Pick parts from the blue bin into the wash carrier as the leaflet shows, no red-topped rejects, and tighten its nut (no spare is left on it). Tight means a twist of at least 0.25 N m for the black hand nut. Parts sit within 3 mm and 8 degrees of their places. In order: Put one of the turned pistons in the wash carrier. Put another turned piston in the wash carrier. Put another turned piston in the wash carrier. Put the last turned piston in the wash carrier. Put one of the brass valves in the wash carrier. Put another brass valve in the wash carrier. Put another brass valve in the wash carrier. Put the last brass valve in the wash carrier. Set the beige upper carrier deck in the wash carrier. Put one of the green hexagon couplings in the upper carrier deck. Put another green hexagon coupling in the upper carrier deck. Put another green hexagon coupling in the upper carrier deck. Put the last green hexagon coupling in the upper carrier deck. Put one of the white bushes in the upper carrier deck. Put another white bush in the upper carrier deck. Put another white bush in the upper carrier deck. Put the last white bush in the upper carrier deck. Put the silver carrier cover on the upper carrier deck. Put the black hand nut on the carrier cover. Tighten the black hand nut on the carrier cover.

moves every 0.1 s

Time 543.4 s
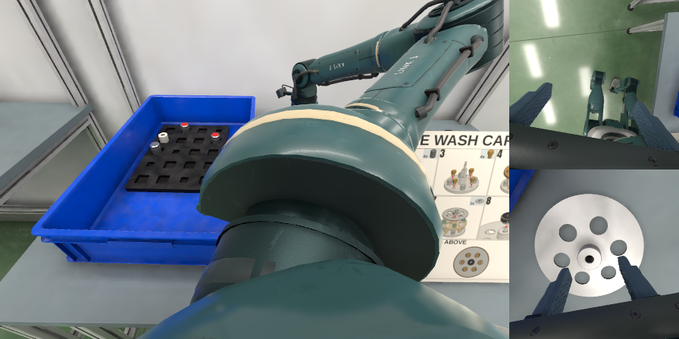C542 R534606394500600500561500579064e568518336 L407520201500600500530500595110e439485136 E428542

R499512499e498503503
hold
hold
hold
R499507498499500501500
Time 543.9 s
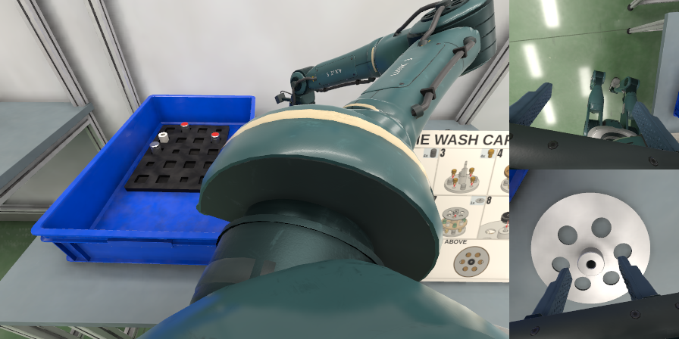C542 R534609394500600500560500580064e568519337 L407520201500600500530500595110e439485137 E428542

R499515496498500501500
R499519497
R499517499500500500460
R500511500500500500460
R501503500500500500460
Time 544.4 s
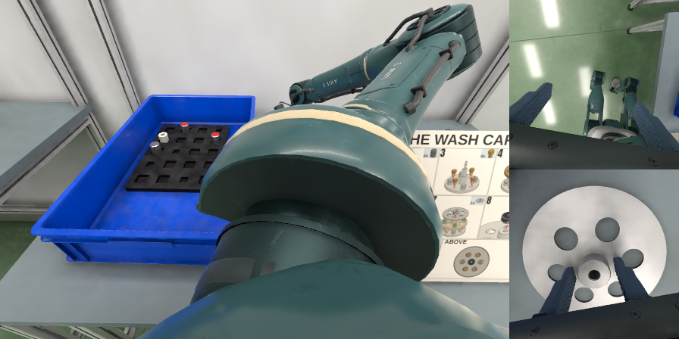C542 R534617393500600498560502580048e566521339 L407520201500600500530500595110e439485137 E428542

R500500500500500500460
R500499500500500500460
R500500500500500500490
R500500500500500500490
R500500500500500500490
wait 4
R500492500
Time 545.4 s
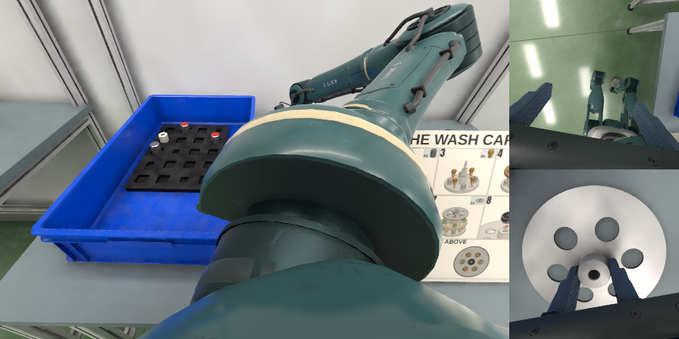C542 R534616393500600498560502580039e566521339 L407520201500600500530500595110e439485137 E428542

R500482500
R501467500
R501455500500501500500e509488486
R507448500500502500500e510487483
R513447501500504500500e509485482
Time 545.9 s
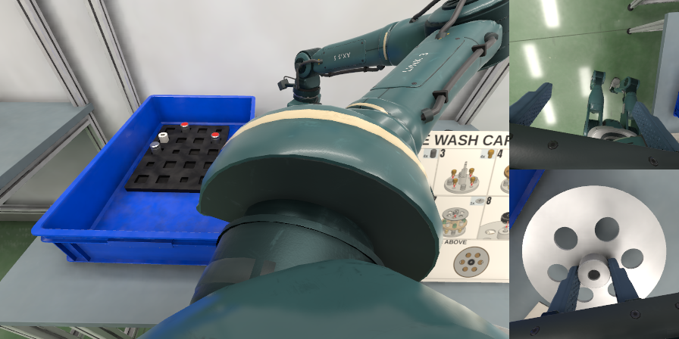C542 R536595393500600498562502579039e570515333 L407520201500600500530500595110e439485137 E428542

R521447501500506500500e508485481
R526447501500507500500
R527450501500507500500
R524456501500506499500
R518467501500505499500
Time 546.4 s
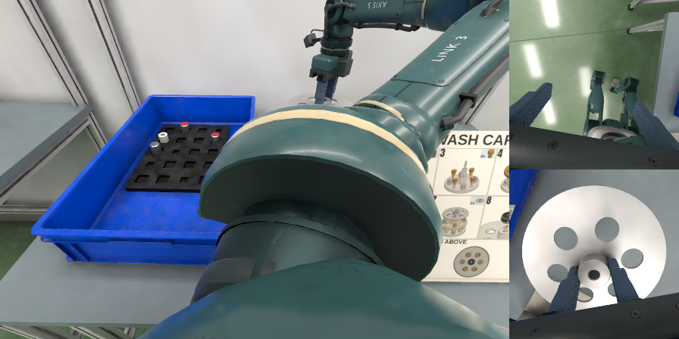C542 R549569394500600498571502571039e572507324 L407520201500600500530500595110e439485137 E428542

R512479501500503500500
R506489501
hold
hold
hold
hold
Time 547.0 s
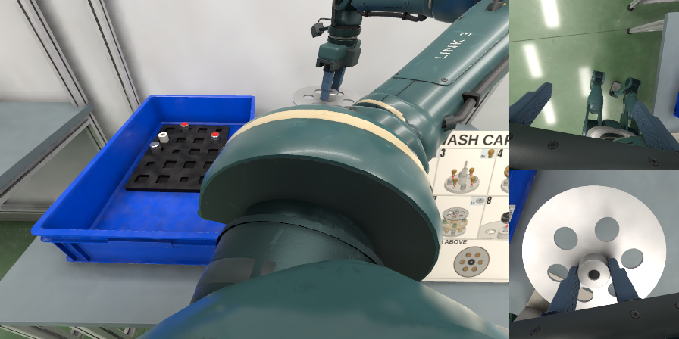C542 R551565394499600498572502569039e572505323 L407520201500600500530500595110e439485137 E428542

B499500499
B492498493
B481495481
B467492468
B456489458
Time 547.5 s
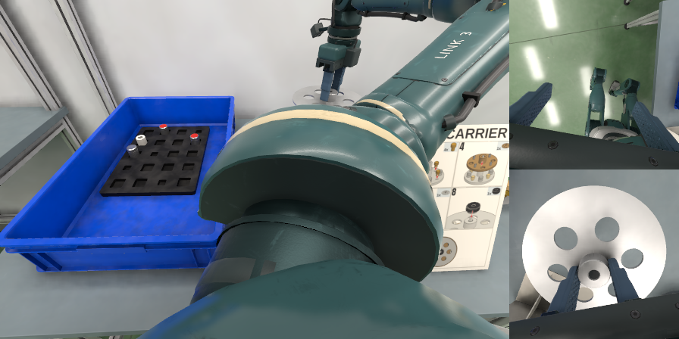C542 R551565394500600498572502569039e568505324 L407520201500600500530500595110e438485135 E428542

R502499499 B447487450
B442487445
B441487443
B443487445
B450488451
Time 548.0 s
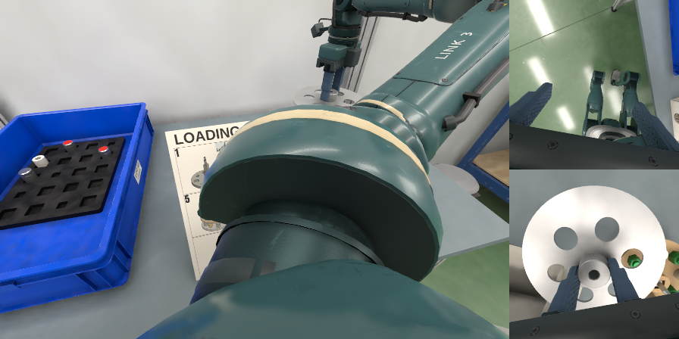C542 R551565394499600498572502569039e567505324 L407519201500600500530500595110e438485135 E428542

B458491459
B469493469
B483496482
hold
hold
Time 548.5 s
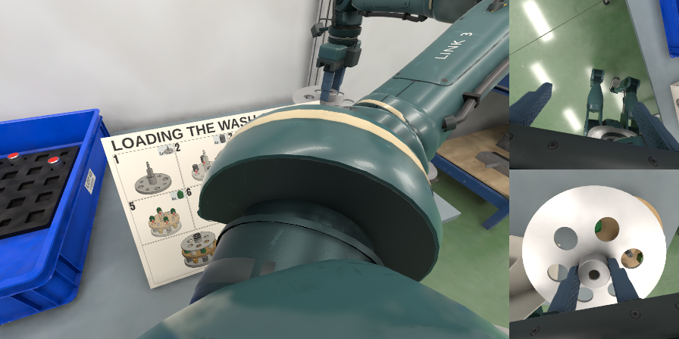C542 R551565394499600498572502569039e573505322 L407520201500600500530500595110e439485137 E428542

hold
hold
hold
hold
hold
R502504499
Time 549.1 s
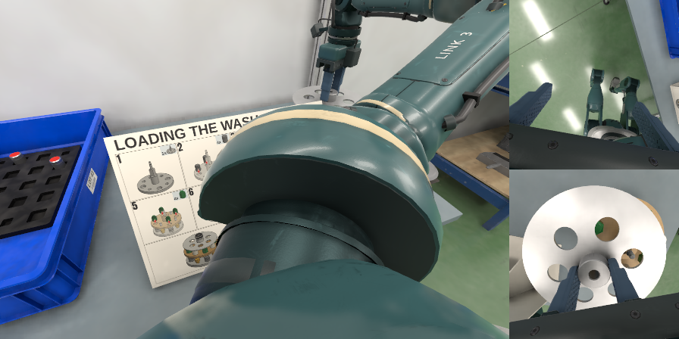C542 R551565394499600498572502569039e572505323 L407520201500600500530500595110e439485137 E428542

R505510499501500500500
R506513499
R506512499501501499500
R503506499
R501501499
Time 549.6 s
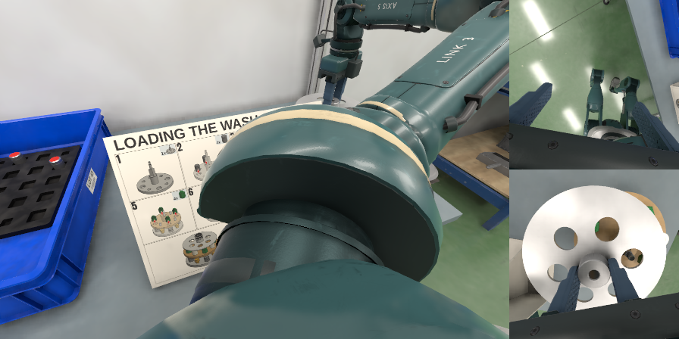C542 R553571393500600500573500569039e574507321 L407520201500600500530500595110e439485136 E428542

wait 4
R499498500
hold
R499499500
hold
hold
hold
R508499505
